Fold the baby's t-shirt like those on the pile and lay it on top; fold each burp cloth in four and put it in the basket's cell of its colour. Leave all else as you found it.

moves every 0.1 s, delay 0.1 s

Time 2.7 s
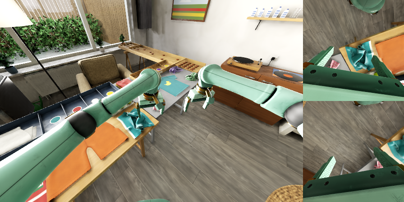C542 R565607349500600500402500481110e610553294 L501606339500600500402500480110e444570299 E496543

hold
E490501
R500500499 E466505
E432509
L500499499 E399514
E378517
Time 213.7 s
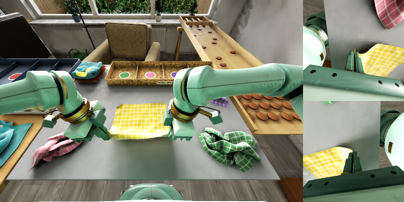C551 R519591283490598485500485401002e596542297 L462591281525596485503515599002e379549274 E500552

R501482518 L498481517
R501483521 L498483519
R501489522 L498489520
R501495522499500500500 L498495521499501501500
R501499522498500500500 L499499522498501501500
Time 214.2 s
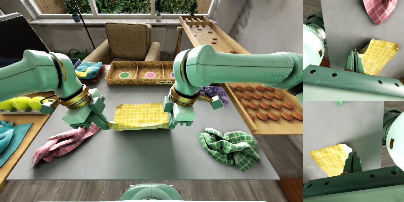C551 R519585291490598485500485401002e596537297 L461584289525596485503515599002e380545276 E500552

R501501523498500499500 L498501522498500500500
R500502524498500499500 L498502523498500500500
R500502524498500499500 L497502523498501500500
R501504524498500500500 L498503524498501500500
R501506524497499500500e492510503 L498506524497501500500
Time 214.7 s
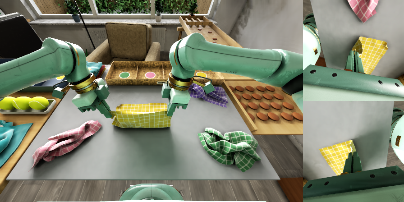C551 R519585304490598481500481402002e595538298 L461585301525595481504519598002e384546281 E500552

R501510524495499500500 L498510524495501501500
R501515525495499499500 L498513525495501501500
R501518524495500499500 L498516524495501501500
R501518522495500499500 L498518522495501500500
R501518520495499499500 L498518520495501500500
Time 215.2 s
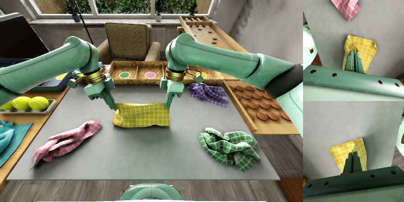C552 R519591316490596472501472404002e589544299 L460590314524593472506527596002e390548286 E500552

R502518518496499500500 L498518518496501500500
R502517516496500500500 L498517516496502501500
R502517515496500499500 L498516514496502501500
R501518513496499499500 L498516513496501501500
R501517511496499499500 L498517511496501500500
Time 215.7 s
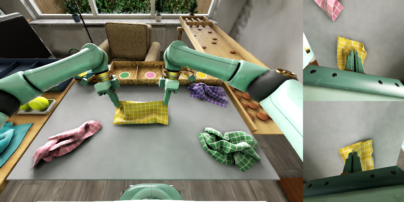C551 R519600326490593464502464407002e582549301 L460599323523590463509536593002e398553291 E500552

R502514508497499499500 L498514508497501500500
R502509504 L498508504
L498503501500500501500
hold
hold
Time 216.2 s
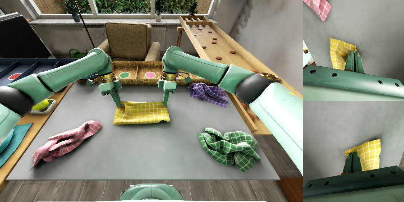C552 R519605329490591459503459409002e577552302 L460604327523588459510540591002e403555293 E500552

hold
hold
L498499499500500499500
R502501500 L494500499500500494500
R502502500 L490501498500500489500
L489502498500500487500
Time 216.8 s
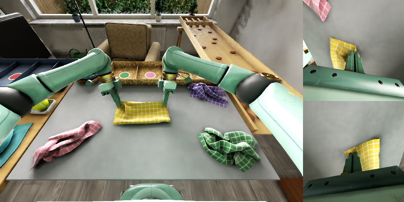C552 R518606329490591460503460409002e577552302 L460604327526587459511539591002e401556292 E500552

R503501499500500499514 L490501498500500489515
R505500499500500498509 L490499498500500493509
R503498498500500499504 L493497497500500497512
R500496497 L496496497
R500496499 L496496498
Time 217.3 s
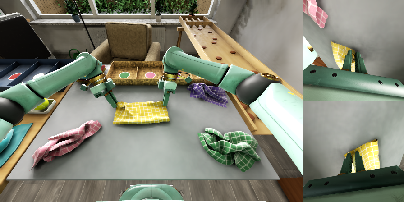C552 R519606329490591460502460409013e578552302 L456605326540582459517537591019e396560287 E500552

R500496505 L495495504
R500494511 L492493511
R500489517 L491486515
R500484519500500500503 L491479516500499501503
R501481515502504498500 L494478511502495504500
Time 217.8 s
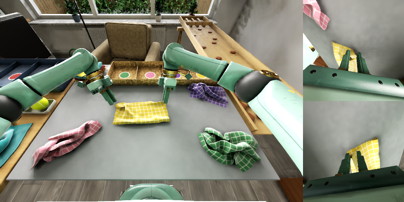C552 R519603333490591459502459409020e575550303 L452601329540582459517537591020e396557289 E500552

R501481508505508497504 L497482506504490508506
R502483502507511496500 L498485502505487510500
R503484500507513496504 L499486501505486510503
R504485499507514495500 L499487500504486510500
R506485498507513495503 L499488499504486510504
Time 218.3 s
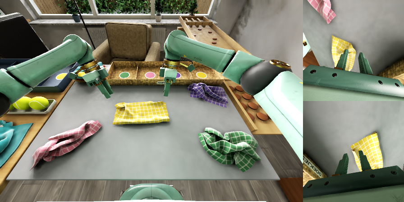C551 R520594338490594468487467406031e577543303 L450592333535589471496532595030e393550288 E500552

R508485496507513495500 L500488498505487511500
R509486494507513496504 L500489497505487511503
R510488491507513496500 L500490495504486510500
R511489489507513496504 L500491493504486510504
R511489485507513495500 L501492491505487511500
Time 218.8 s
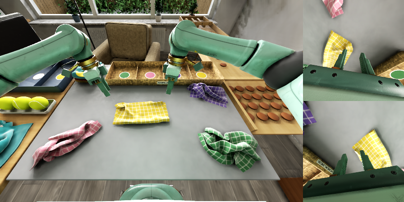C552 R524587335492598484462482409038e586536301 L450586332522596486467521592037e390543287 E500552

R513490482507513495503 L502493489505487511503e498491499
R513491478506512496500 L502495486505486510500
R514493477505511496500 L502496485504487510500
R511495481504509497500 L502497487503489508500
R508497486503506498500 L502498490502493506500
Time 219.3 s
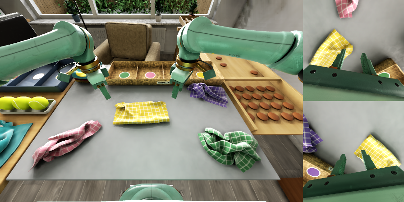C551 R531582325498600497441496419045e597529296 L452583326506600498443505582044e389537287 E500552

R504499493 L501500494501496503500
R501499497500501499504 L500500497500499501505
L500499499
L500499500500500500497
hold
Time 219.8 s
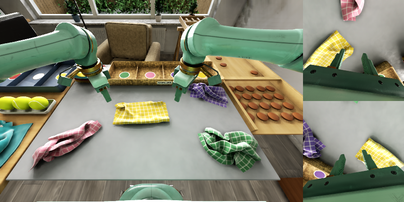C552 R533581322500600500437500423049e599526294 L452583323500600500437500578049e390535287 E500552

hold
R498503499500504500500
R495507499500508500503
R492510498499513501500
R490512497499517501494
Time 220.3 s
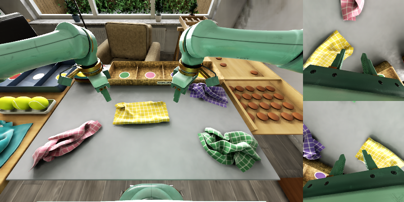C551 R532583322500600500432500426052e598527295 L452583323500600501437500578046e390535287 E500552

R488514496500518501500
R488514496500518501500
R489514496500518502500
R489514497500518502500
R488514497500518501500
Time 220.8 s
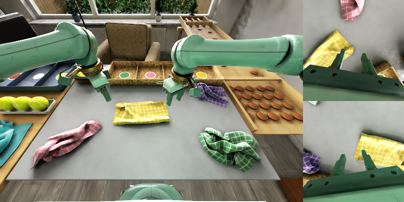C552 R526590320498600499413498451046e595528297 L452583323500600500437500578046e390535287 E500552

R488513497499519501500
R488513496499519501500
R489513496500517501500e494508503
R491511497500514501500
R494507498500510501500
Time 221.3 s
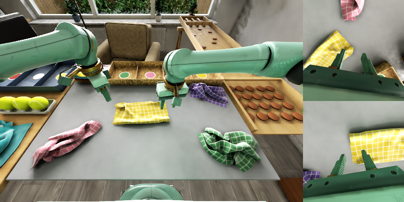C552 R520598318496600499402496482046e590531299 L452583323500600500437500578046e390535287 E500552

hold
hold
hold
hold
R500503500
R500507500
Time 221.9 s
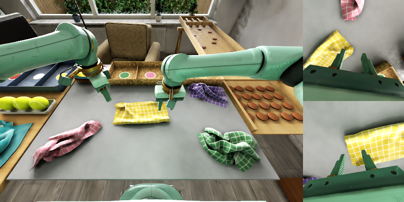C551 R518600318495600499400495491046e589532300 L452583323500600500437500578046e390535287 E500552

R500511500
R500513500
R501514500
R501514500
R500511500
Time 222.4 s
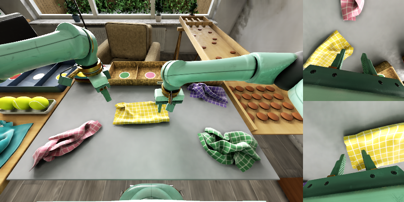C552 R518606318495600499401495491046e589536300 L452583323500600500437500578046e390535287 E500552

R500507500500501500494
R500503500
R499502499500500501494
R498502499
R497502499500500501490
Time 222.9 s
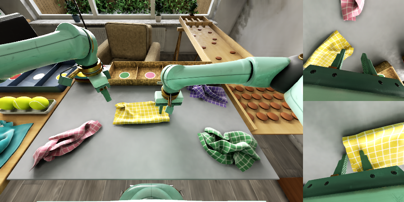C551 R519609319495600499400495492035e588538300 L452583323500600501437500578046e390535287 E500552

R497502499500500501490
R497502499500500501496
R497502499
R496502499500500502490
R497502499
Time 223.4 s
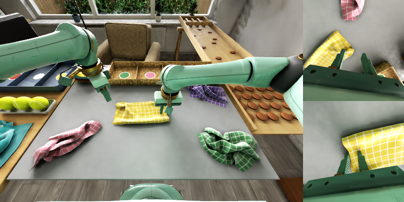C551 R518609318495600500400495492023e588538300 L452583323500600501437500578046e390535287 E500552

R498502499499500501496
R498502499
R498503499500500501494
R498503499500500501494
R498505499
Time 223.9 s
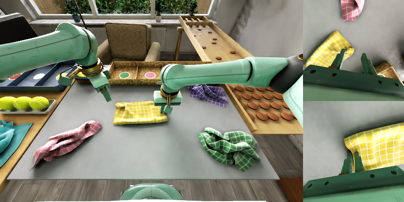C551 R517608319493600499401493492007e588538300 L452583323500600501437500578046e390535287 E500552

R497505499
hold
hold
R499505499
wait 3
R500503499
R499502499
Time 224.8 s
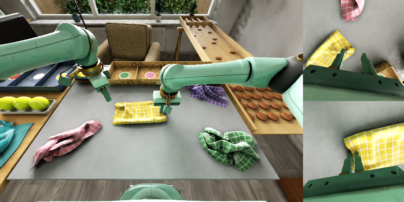C551 R516608319492600499401492492007e588539301 L452583323500600501437500578046e390535287 E500552

R499501499
hold
hold
R500502499500500500490
hold
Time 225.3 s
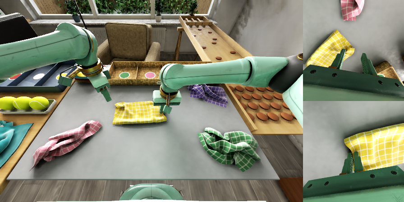C551 R516608318492600499401492492006e588538301 L452583323500600501437500578046e390535287 E500552

hold
hold
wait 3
R501499500500500498500
R499492500500500497500
R497483500500500495500
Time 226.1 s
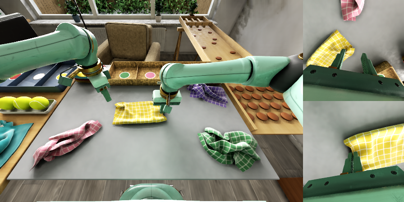C551 R515606318492600499401492492002e588537301 L452583323500600501437500578046e390535287 E500552

R494474499501500494500
R491471498501498495500
R490473498500496497500
R488475498500495499500
R487476498500494500500
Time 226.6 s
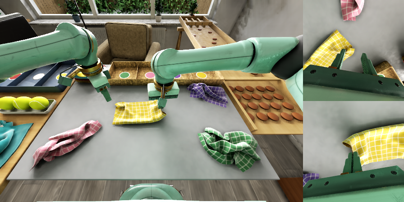C551 R512595318500600500401500489002e581527302 L452583323500600501437500578046e390535287 E500552

R488481498500495500500
R491487498500496500500
R495493499
hold
hold
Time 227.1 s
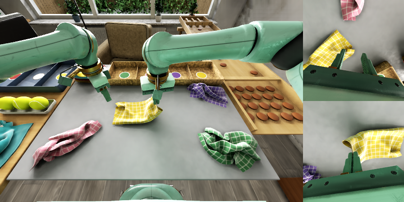C552 R507586317500600500402500482002e576522302 L452583323500600500437500578046e390535287 E500552

hold
R496493500500499500500
R491484500500497500500
R485475500500495500500
R483470500500494500500
R483466500500493500500
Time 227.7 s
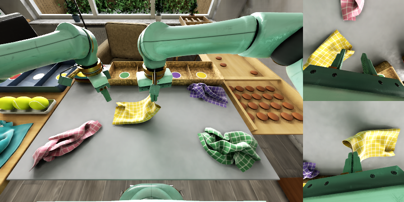C551 R504581317500600500402500478002e573519302 L452583323500600500437500578046e390535287 E500552

R485465500500493500500
R489466501501491500500
R494467502501489500500
R500470504502487499500
R503473505503485499500
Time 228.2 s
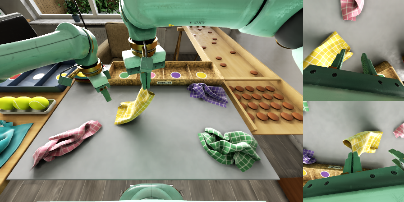C551 R497563318500600500407500463002e566509300 L452583323500600500437500578046e390535287 E500552

R504475506504484499500
R505476508504484499500e502496498
R507478509503484498500e501498499
R508481510503484498500
R508483510504484499500
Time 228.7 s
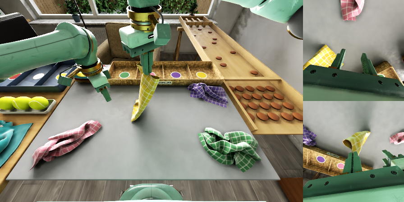C551 R499550322501600506421505439002e567506298 L452583323500600500437500578046e390535287 E500552

R509486510504484499500
R511489511504485498500
R512491511505485497500
R513492511506485497500
R515492512506485496500
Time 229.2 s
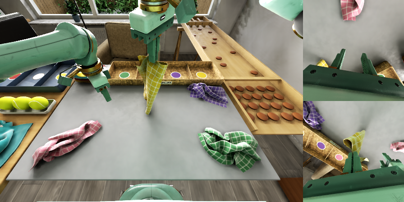C552 R504543328501599514442512420002e570506298 L452583323500600500437500578046e390535287 E500552

R518492513506486496500
R520493513506486496500
R523494514506486496500
R525494515506485496500
R526495516506485496500
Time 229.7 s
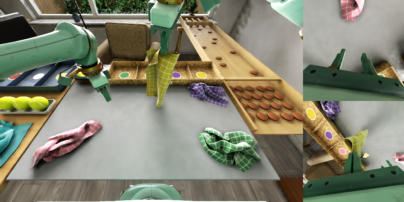C551 R514539335503597524466524409002e577509298 L452583323500600501437500578046e390535287 E500552

R527496517507486496500e520519501
R529496517507486496500
R529497517506486496500
R524497514505489497500
R517499509504492497500
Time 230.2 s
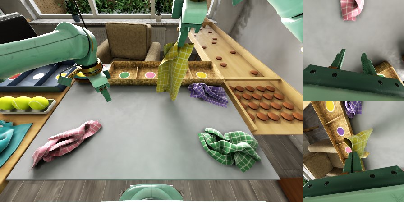C552 R528537344501593536492536407002e587517298 L452583323500600500437500578046e390535287 E500552

R508500504
hold
hold
hold
hold
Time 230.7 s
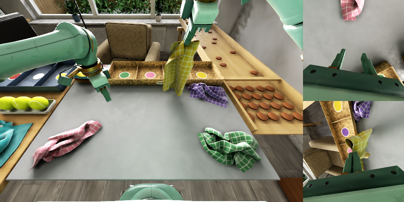C552 R533537347501592539500539408002e590520298 L452583323500600500437500578046e390535287 E500552

hold
hold
hold
hold
hold
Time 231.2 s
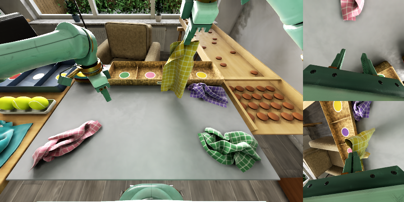C552 R533537347501592539500539408002e590520298 L452583323500600500437500578046e390535287 E500552

hold
hold
hold
hold
hold
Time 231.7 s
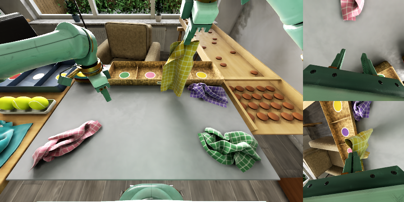C552 R533537347501592539500539408002e590520298 L452583323500600500437500578046e390535287 E500552

hold
hold
hold
hold
hold
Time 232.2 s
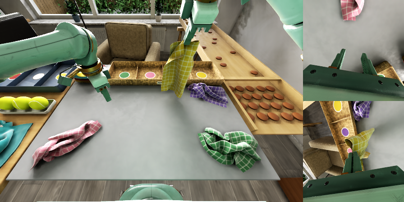C552 R533537347501592539500539408002e590520298 L452583323500600500437500578046e390535287 E500552

hold
hold
hold
hold
hold
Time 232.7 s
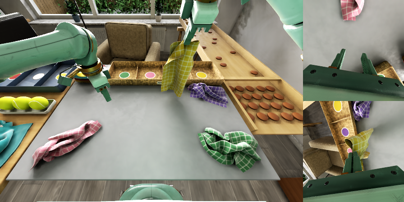C552 R533537347501592539500539408002e590520298 L452583323500600500437500578046e390535287 E500552

hold
hold
hold
hold
hold
